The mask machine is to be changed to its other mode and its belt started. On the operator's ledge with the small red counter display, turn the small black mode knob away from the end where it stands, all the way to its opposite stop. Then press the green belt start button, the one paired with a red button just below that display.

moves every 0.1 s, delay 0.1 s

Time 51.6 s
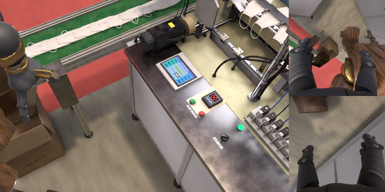C559 R343893206508599490597490477126t500425645i523574647m500574647r477574647e298761227 L419666351500600500474500404126t500576645i523426647m500426647r477426647e349619398

hold
Li500498499r500498499
Li500490495r500490495
Li500486493r500486493
Li500480489r500480489
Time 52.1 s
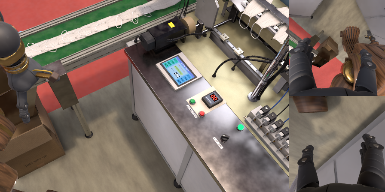C559 R343893206508599490597490477126t500425645i523574647m500574647r477574647e298761227 L419666351500600500474500403126t500576645i523424645m500426647r477424645e349619398

Li500485491r500485491
Li500487491r500487491
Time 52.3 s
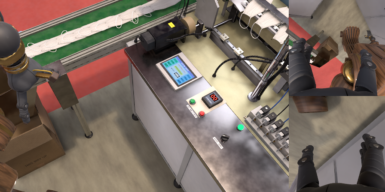C559 R343893206508599490597490477126t500425645i523574647m500574647r477574647e298761227 L419666351500600500474500403126t500576645i523409638m500426647r477409638e349619398

Li500491493r500491493
hold
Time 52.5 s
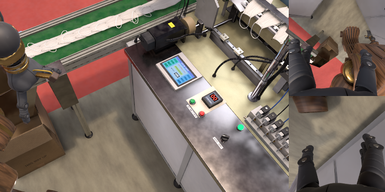C559 R343893206508599490597490477126t500425645i523574647m500574647r477574647e298761227 L419666351500600500474500403126t500576645i523402633m500426647r477402633e349619398

Lt500499500i500497497m500501500r500497497
L503501501500500499500t500498501m500502501
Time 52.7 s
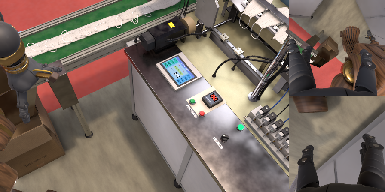C559 R343893206508599490597490477126t500425645i523574647m500574647r477574647e298761227 L419666351500600500474500403126t500576645i523399630m500426647r477399630e349619398

L509503504500501498500t500492503i500501501m500513504r500501501
L519507508499502497500t500496500i500498498m500504500r500498498
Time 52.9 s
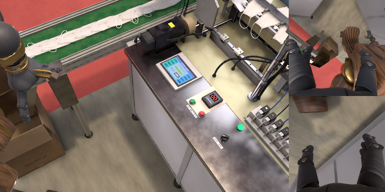C559 R343893206508599490597490477126t500425645i523574647m500574647r477574647e298761227 L420666351501600500474500404126t500575645i523400632m500427647r477400632e350620400

L530511513499502495500t500496499m500503499
L538514516499502493500t500492498m500506497
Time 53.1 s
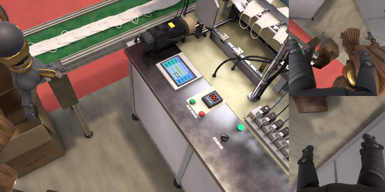C559 R343893206508599490597490477126t500425645i523574647m500574647r477574647e298761227 L425668353504600499472500404119t500570646i523400632m500434649r477400632e357625406

L540516515498502492500t500496500m500502500
L540516514499502492500t500491502i500500499m500515503r500500499
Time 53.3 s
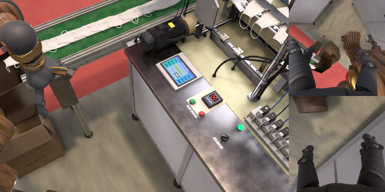C559 R343893206508599490597490477126t500425645i523574647m500574647r477574647e298761227 L432671356508600498471500404116t500568646i523400632m500435647r477400632e362628410

L540516514499502492500t500497500i500497497m500504500r500497497
L540516513499502492500t500491499m500508499
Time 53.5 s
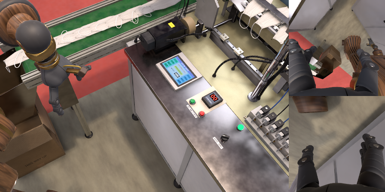C559 R343893206508599490597490477126t500425645i523574647m500574647r477574647e298761227 L441674359513599496469500405109t500565646i523401632m500438648r477401632e371637416

L541517512499501492500m500505498
L541518512499501491500t500492499m500508499
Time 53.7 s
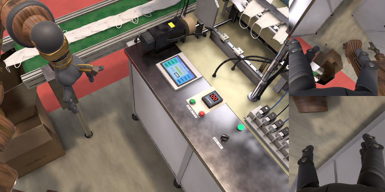C559 R343893206508599490597490477126t500425645i523574647m500574647r477574647e298761227 L450678362519598494468501405100t500561646i523402633m500444648r477402633e380646421

L540518510499501491500t500493499m500503499
L541518509499500492500t500492500m500509500
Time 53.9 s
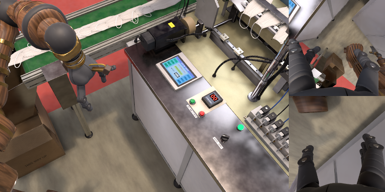C559 R343893206508599490597490477126t500425645i523574647m500574647r477574647e298761227 L460682364525597493467501406091t500557645i523401633m500448647r477401633e389658424

L541518508499499492500t500492500m500505500
L541518507499499492500t500492500m500511500e514517499
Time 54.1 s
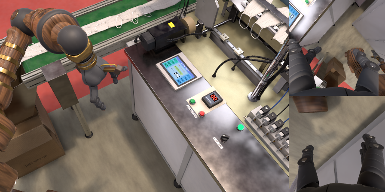C559 R343893206508599490597490477126t500425645i523574647m500574647r477574647e298761227 L469686366530595491467502406084t500553645i523401632m500451647r477401632e395667425

L541518506498499493500t500492500m500505500e497483498
L541518505498499493500t500493500m500511500
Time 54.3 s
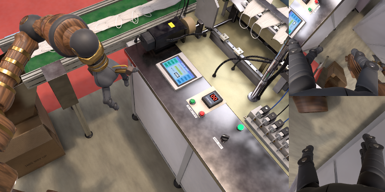C559 R343893206508599490597490477126t500425645i523574647m500574647r477574647e298761227 L478691367535593490468502405075t500548645i523401632m500456647r477401632e399672424

L540517503499499493500t500493500m500505500
L541516501499499494500t500493500m500511500
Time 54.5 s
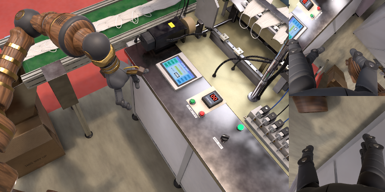C559 R343893206508599490597490477126t500425645i523574647m500574647r477574647e298761227 L490696369541591488469502405064t500544645i523401632m500462647r477401632e397657422

L542517500498498495500t500489500m500505500
L543518499498498496500t500488500m500511500
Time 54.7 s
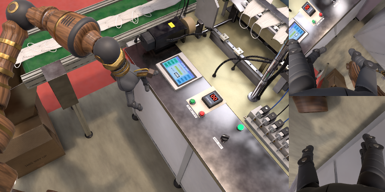C559 R343893206508599490597490477126t500425645i523574647m500574647r477574647e298761227 L499700369544589488470502405056t500540645i523401632m500467647r477401632e400644416

L543518499498498496500t500488500m500506500
L543518497498498496500t500487500m500507500
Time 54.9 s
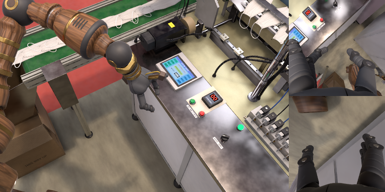C559 R343893206508599490597490477126t500425645i523574647m500574647r477574647e298761227 L506703369545588488471501404048t500535645i523401632m500469647r477401632e403639412

L543518495498498497500t500494500m500506500
L543517494499498498500t500494500m500506500
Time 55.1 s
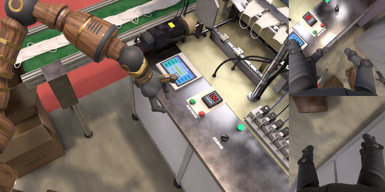C559 R343893206508599490597490477126t500425645i523574647m500574647r477574647e298761227 L518709368548587487473500404034t500527645i523401632m500475647r477401632e415630399

L543517493499497499500t500494498i500497497m500508498r500497497
L542517492500497499500t500488496i500500499m500516494r500500499
